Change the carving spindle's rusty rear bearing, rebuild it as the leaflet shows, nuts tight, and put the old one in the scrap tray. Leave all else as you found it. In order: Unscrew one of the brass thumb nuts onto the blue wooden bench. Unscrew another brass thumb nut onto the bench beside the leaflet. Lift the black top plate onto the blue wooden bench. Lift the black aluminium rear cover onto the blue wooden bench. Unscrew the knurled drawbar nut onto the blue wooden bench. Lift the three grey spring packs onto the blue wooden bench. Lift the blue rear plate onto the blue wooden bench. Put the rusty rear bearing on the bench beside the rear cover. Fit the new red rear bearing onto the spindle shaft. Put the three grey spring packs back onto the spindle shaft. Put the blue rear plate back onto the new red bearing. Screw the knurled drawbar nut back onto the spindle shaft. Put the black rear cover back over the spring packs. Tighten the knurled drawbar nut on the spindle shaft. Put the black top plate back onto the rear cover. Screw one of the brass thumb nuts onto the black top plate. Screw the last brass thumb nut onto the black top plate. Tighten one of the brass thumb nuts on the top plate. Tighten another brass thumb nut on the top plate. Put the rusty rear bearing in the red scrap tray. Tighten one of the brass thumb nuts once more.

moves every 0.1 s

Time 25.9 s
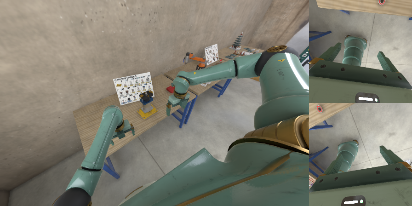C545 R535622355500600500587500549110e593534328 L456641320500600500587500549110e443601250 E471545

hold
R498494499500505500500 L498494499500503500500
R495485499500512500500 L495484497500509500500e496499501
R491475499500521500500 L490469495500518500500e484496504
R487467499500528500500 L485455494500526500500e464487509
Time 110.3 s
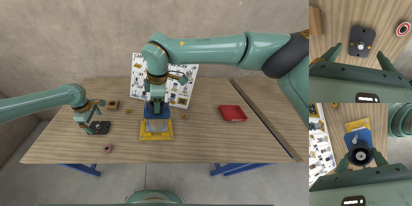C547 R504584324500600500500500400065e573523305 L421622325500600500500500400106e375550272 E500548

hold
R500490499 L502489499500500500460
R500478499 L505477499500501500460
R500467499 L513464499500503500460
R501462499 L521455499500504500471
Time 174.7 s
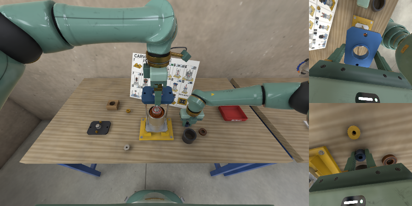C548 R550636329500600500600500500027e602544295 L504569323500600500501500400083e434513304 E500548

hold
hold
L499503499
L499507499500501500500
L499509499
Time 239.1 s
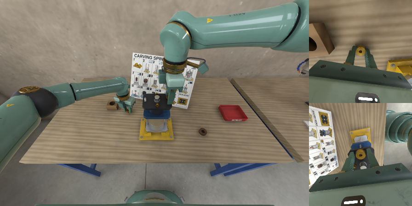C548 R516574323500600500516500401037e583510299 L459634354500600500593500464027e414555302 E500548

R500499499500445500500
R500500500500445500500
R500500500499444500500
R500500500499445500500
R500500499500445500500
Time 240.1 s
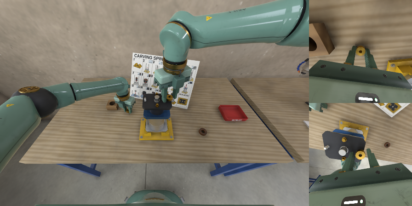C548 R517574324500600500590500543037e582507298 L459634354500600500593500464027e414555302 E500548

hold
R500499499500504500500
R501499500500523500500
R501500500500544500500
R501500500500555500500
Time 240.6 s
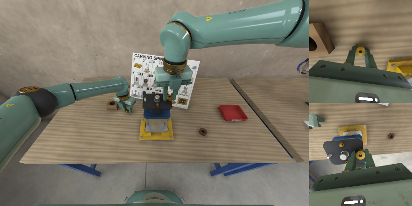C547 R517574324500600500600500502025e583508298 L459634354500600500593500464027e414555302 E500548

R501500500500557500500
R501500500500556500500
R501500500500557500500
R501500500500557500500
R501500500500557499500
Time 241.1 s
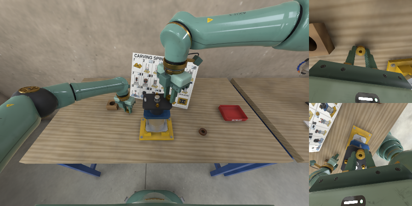C547 R517574324500600500551500414025e584510299 L459634354500600500593500464027e414555302 E500548

R500500500500556499500
R500500500500556500500
R500500500500556500500
R501500500500556499500
R501500500500556500500
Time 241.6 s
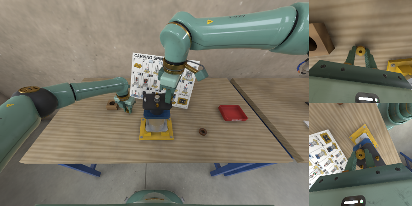C547 R517574324500600500450500413025e584512299 L459634354500600500593500464027e414555302 E500548

R501500500500555500500
R501500500500555499500
R500500500500556500500
R500499500500557500500
R501499500500557499500
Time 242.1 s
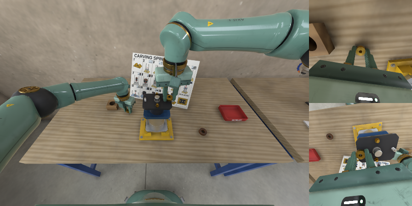C548 R516574323500600500400500499025e584515300 L459634354500600500593500464027e414555302 E500548

R501499500500556500500
R501499500500556500500
R501499500500556500500
R501499500499556500500
R501499500499556500500
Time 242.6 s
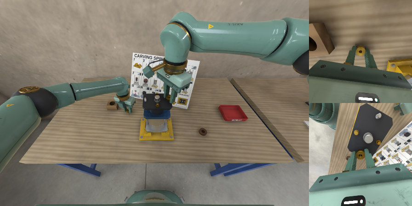C548 R516574324500600500449500586025e585519301 L459634354500600500593500464027e414555302 E500548

R501499500500556500500
R501499500500556500500
R501499500499556500500
R501499500499556500500
R501499500499552500500
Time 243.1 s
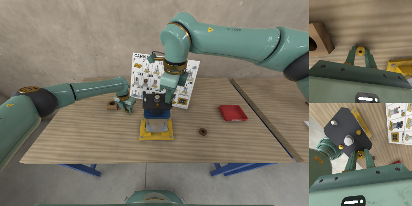C547 R517574324500600501549500587025e585524302 L459634354500600500593500464027e414555302 E500548

R501499500499533500500
R501499500500512500500
hold
hold
R501499500500499500512
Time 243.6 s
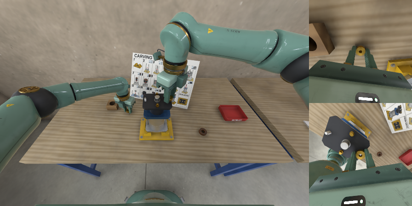C547 R516574324500600500565500576025e585525303 L459634354500600500593500464027e414555302 E500548

R501499500500495500500
R501499500500476500500
R500500499500456500500
R500500499500446500500
R500500499500444500500
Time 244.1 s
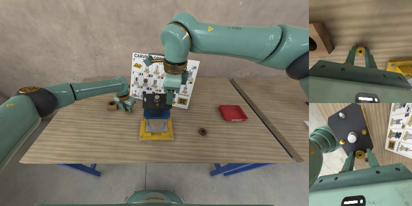C548 R517574324500600500505500600037e585523302 L459634354500600500593500464027e414555302 E500548

R500499500500444500500
R499499500500444500500
R500499499500444500500
R500499499500444500500
R500499499500444500500
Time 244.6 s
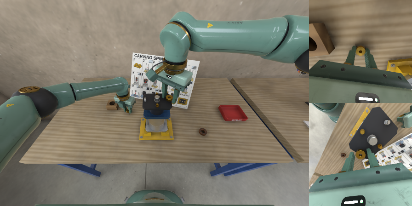C548 R517574324500600500416500554037e585518301 L459634354500600500593500464027e414555302 E500548

R500500500500444501500
R500500500500445501500
R500499500501444500500
R500499499500444500500
R500499499500444500500
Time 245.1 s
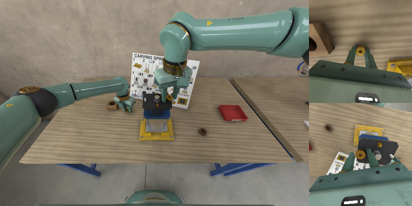C548 R517574324500600500411500455037e584514300 L459634354500600500593500464027e414555302 E500548

R500500500500444500500
R500500500500444501500
R500499499500444500500
R500499499500445500500
R500500500500444500500
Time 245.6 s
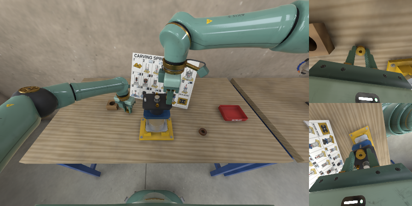C548 R517574324500600500494500400037e583511299 L459634354500600500593500464027e414555302 E500548

R500500500500444500500
R500499499500444500500
R500499499500444500500
R500500499499444500500
R500500500499445500500
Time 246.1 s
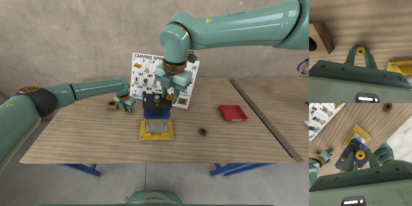C548 R516574324500600500584500446037e583509299 L459634354500600500593500464027e414555302 E500548

R500499500500445501500
R500499499500445501500
R501499499500444500500
R500500500500448500500
R500500500500467500500
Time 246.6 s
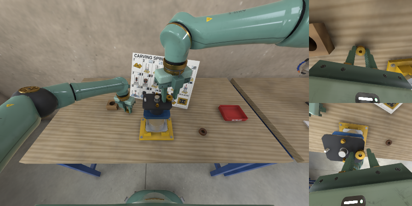C548 R517574324500600500592500539037e583508298 L459634354500600500593500464027e414555302 E500548

R500499500500488500463
R500499499
R501500500500504500500
R501500500500524500500
R501500500500545499500
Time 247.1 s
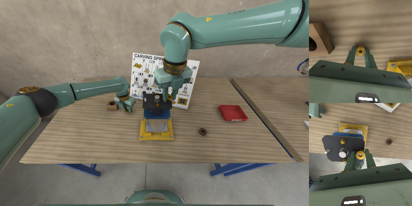C547 R516574324500600500598500521027e583508298 L459634354500600500593500464027e414555302 E500548

R501500500500555500500
R501500500500556500500
R501500500500555499500
R501500500500556499500
R500500500500557499500
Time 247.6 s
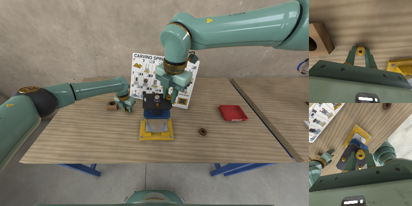C547 R517574324499600500567500426027e583509299 L459634354500600500593500464027e414555302 E500548

R500500500500556499500
R500500500500556499500
R500500500500556500500
R500500500500555500500
R500500500500556500500
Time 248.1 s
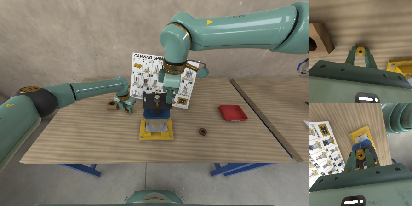C547 R516574324500600500470500405027e584512299 L459634354500600500593500464027e414555302 E500548

R500500500500556500500
R500500500500556500500
R500500500500556500500
R500500500500556500500
R500500501500556500500
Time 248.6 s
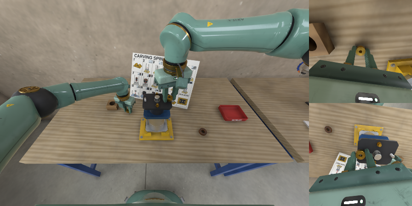C547 R516574323500600500402500478027e584514300 L459634354500600500593500464027e414555302 E500548

R500500501500556500500
R501500501500556500500
R501500501500556500500
R501500501500556500500
R501500501500556500500
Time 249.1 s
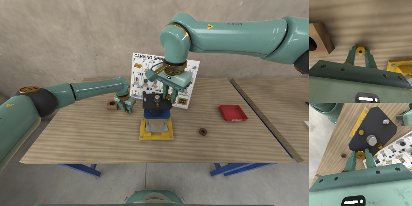C547 R516574324500600500433500574027e585518301 L459634354500600500593500464027e414555302 E500548

R501500500500556500500
R501500500500555500500
R501500500500556500500
R501500500499557500500
R501500500500556500500
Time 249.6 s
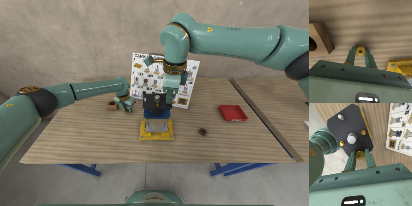C547 R516574324500600501531500595027e585523302 L459634354500600500593500464027e414555302 E500548

R501500500500552500500
R501499500499532500500
R501499500500512500500
hold
hold
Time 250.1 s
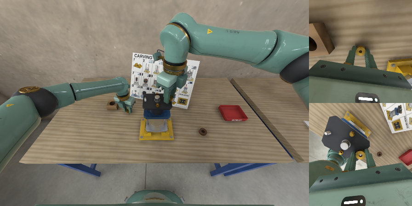C548 R516575324500600500565500576027e585526303 L459634354500600500593500464027e414555302 E500548

R501499500500499500510
R501499500500495500500
R501500499500476500500
R500500499500456500500
R500499499500446500500
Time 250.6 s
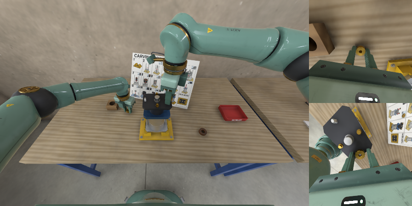C548 R517575324500600500526500597037e585524302 L459634354500600500593500464027e414555302 E500548

R500499499500443500500
R500500500500444500500
R500500500500444500500
R500499499500444500500
R500499499500444501500
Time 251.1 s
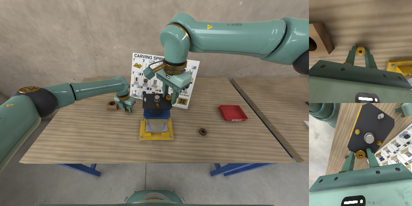C548 R517575324500600500429500571037e585519301 L459634354500600500593500464027e414555302 E500548

R500499500500445501500
R500500500500444500500
R500500499500445500500
R500499499500444500500
R500499499500444500500
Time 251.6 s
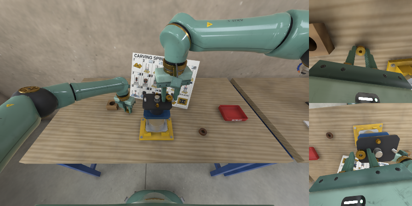C548 R517575324500600500403500474037e584515300 L459634354500600500593500464027e414555302 E500548

R500499500500444500500
R500499500500444501500
R500500500500445501500
R500500499500445500500
R500499499500444500500
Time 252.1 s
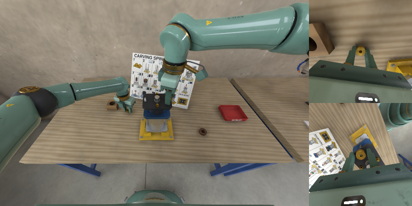C548 R517574324500600500474500403037e584512299 L459634354500600500593500464027e414555302 E500548

R500499500500444500500
R500500499500444500500
R500500499500445501500
R500499500500444501500
R500499500500445500500
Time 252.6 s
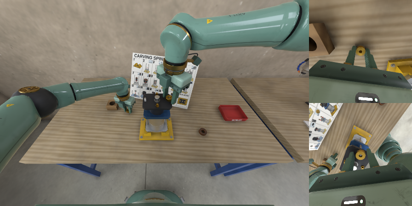C548 R517574324500600500571500429037e583510299 L459634354500600500593500464027e414555302 E500548

R500500499500445500500
R500500499500444500500
R500499500500444500500
R500499500500444500500
R500499499500449500500
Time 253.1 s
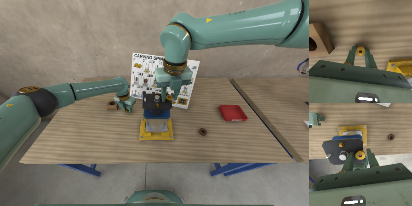C548 R517574324500600500597500525037e583508298 L459634354500600500593500464027e414555302 E500548

R500500499500468500500
R500500500500488500463
hold
R500499499500504500500
R501499500500524500500
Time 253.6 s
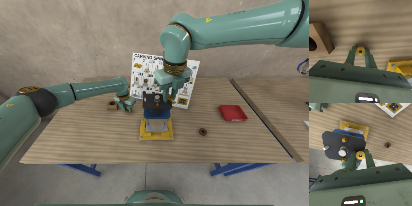C548 R516575324500600500593500538025e583508298 L459634354500600500593500464027e414555302 E500548

R501499500500544499500
R501499500500554499500
R501499500500557500500
R501499499500556500500
R501499500500556500500
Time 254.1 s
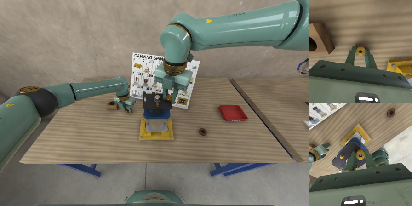C548 R517575324500600500582500442025e583509298 L459634354500600500593500464027e414555302 E500548

R500499500500556500500
R500499500500556499500
R500499500500556499500
R500499500500556500500
R500499500500556500500
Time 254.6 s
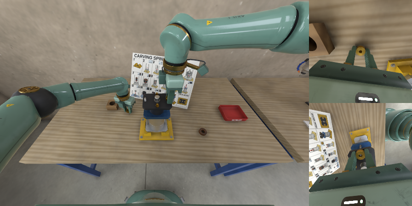C547 R517575324500600500490500401025e584511299 L459634354500600500593500464027e414555302 E500548

R500499500500556500500
R500499500500555500500
R500499500500556500500
R500499500500556500500
R500499501500556500500
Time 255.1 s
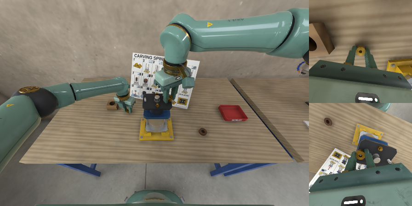C547 R517575323500600500409500458025e584514300 L459634354500600500593500464027e414555302 E500548

R500499501500556500500
R500499501500557500500
R501499501500557500500
R501499501500555500500
R501499501500556500500
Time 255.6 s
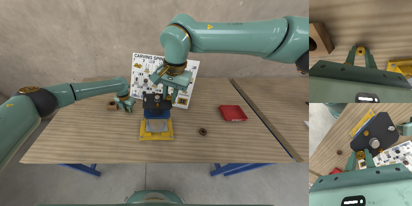C547 R517575323500600500419500558025e585518301 L459634354500600500593500464027e414555302 E500548

R501499501500556500500
R501499501499556500500
R501499500499556500500
R501499500500556500500
R501499500500556500500
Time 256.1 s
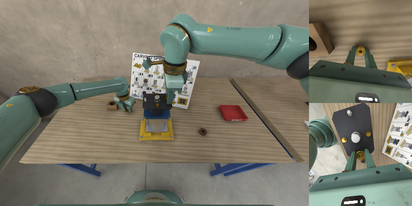C548 R516575323500600500509500600025e585522302 L459634354500600500593500464027e414555302 E500548

R501499500499556500500
R501499500499553500500
R501499500499533500500
hold
hold
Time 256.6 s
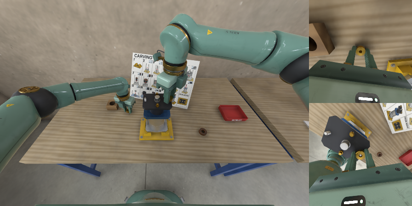C547 R516575324500600500565500576025e585526303 L459634354500600500593500464027e414555302 E500548

hold
R501499500500500500513 L500490500500497500500
L501479500500493500500
L501465499500489500500
R500498498 L502454498500486500500
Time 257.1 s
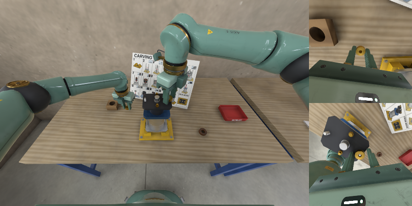C548 R517575324500600501565500576038e585526302 L459623354500600501597500476027e412550302 E500548

R500490498 L504448497500484500500
R502481499500498500528 L507447495499483500500
R510477498500489500500 L508447494499483500500e501462501
R519480497500480500500 L510448493499483500500e503463500
R525488496500472500500 L511448492500483500500
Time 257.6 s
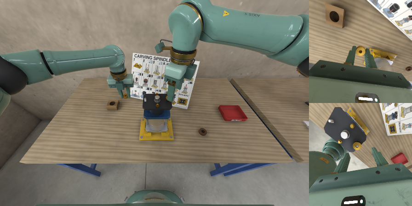C547 R522566323500600500548500588066e589520300 L463595351500600500600500507027e410532302 E500548

R529496496500467500500 L511447493500483500500
R530499496500466500500 L511448493499483500500
R531499495500465499500 L513448491499482500500
R531500495500465499500 L517452486500481500500
R530501495500466500500 L522457480500480500500
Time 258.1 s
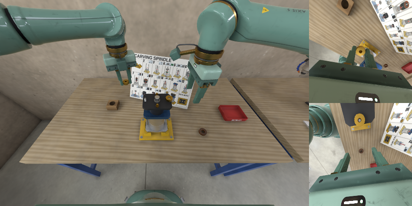C548 R538566321500600500485500599066e602517292 L470569345500600501592500540027e414514299 E500548

R528503496500466500500 L528468472499480500500
R526506497500465499500 L533479466499480500500
R524509497500465499500 L535491463500481500500
R521512497500466500500 L533498464500483500500
R519515497500465500500 L527500470500487499500
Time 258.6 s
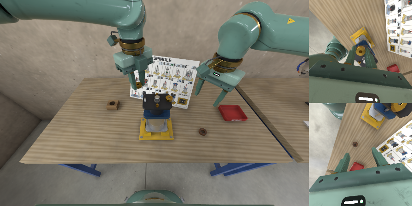C548 R551571319500600500428500570066e613518284 L487562328499600501572500569027e422499296 E500548

R518518497500465500500 L520501478499491499500
R515521498500465500500 L512501487499495499500
R513524499500466500500e509505493 L506500494500497500500
R511526499501466500500
R510527499501465500500 L501499499
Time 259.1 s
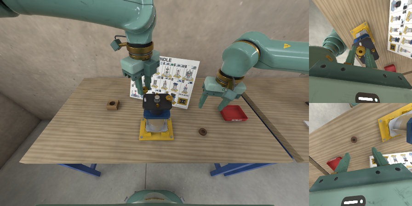C548 R559584318500600500401500512066e619522279 L492562323500600500567500574027e426496295 E500548

R509529498500465500500
R509529499500466500500
R509529499501466500500
R509528498500466500500
R509528499500466500500
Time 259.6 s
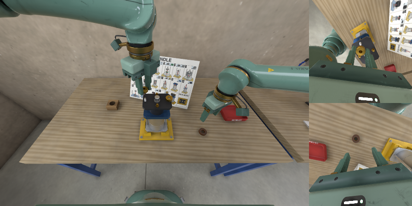C548 R564600318500600500414500449066e621528278 L492562323500600500567500574027e426496295 E500548

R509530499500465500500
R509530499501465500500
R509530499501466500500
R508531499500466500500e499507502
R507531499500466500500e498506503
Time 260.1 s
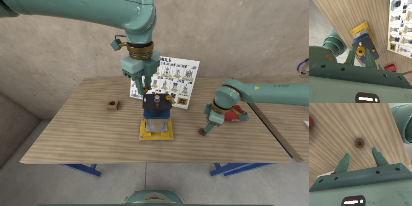C548 R568617317500600500463500407066e622533278 L492562323500600500567500574027e426496295 E500548

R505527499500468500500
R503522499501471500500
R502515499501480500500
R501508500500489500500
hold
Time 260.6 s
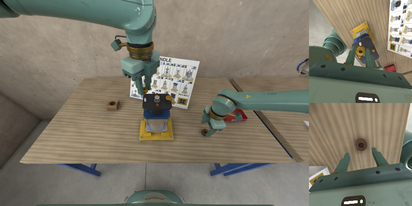C548 R570626317500600500501500400066e620536280 L492563323500600500567500574027e426496295 E500548

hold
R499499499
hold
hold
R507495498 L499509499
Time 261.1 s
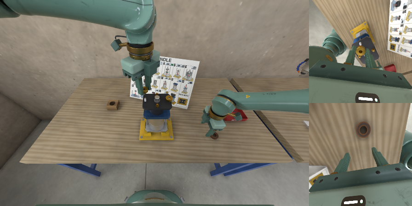C548 R570626317500600500501500400066e620536280 L492563323500600500567500574027e426496295 E500548

R515491497 L499518499
R525488496 L499519499
R531489495 L500516499
R524499496e514505480 L500514499
R512511497 L500512499
